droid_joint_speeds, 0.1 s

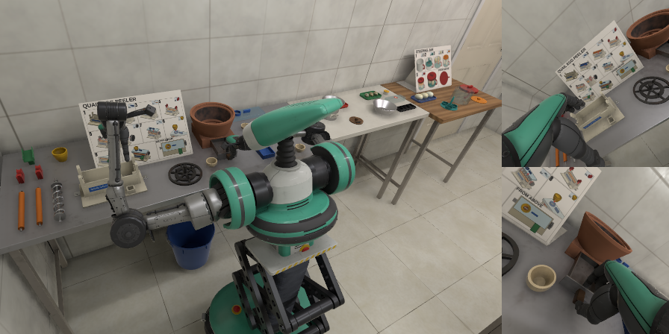R joints 97 29 -83 125 34 -98 91, 505 9 42, 23 3 -97, 97 -4 23, 15, tips 15 25 124, 15 65 125, 7 45 62, -10 43 56, -22 42 51. L joints 31 81 47 108 89 -115 12, 375 463 285, 0 0 -100, -100 0 0, 96, tips 15 12 123, 21 -106 124, 4 -106 125, -13 -107 122, -28 -104 102. Torso joints 129. Base. Camera -533 532 920, 66 -41 -63, -47 -88 9

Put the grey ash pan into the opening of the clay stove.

[-0.01, 0.00, 0.05, -0.32, -0.01, 0.25, -0.22, 1.00, 0.000, 0.000, 0.000, 0.000, 0.000, 0.000, 0.000, 0.000, 0.000, 0.000, 0.000, 0.000, 0.000, 0.000, 0.000, 0.00, 0.00, 0.00, 0.00, 0.00, 0.00, 0.00, 0.00, 0.000, 0.000, 0.000, 0.000, 0.000, 0.000, 0.000, 0.000, 0.000, 0.000, 0.000, 0.000, 0.000, 0.000, 0.000, 0.000, 0.000, 0.000, 0.00]
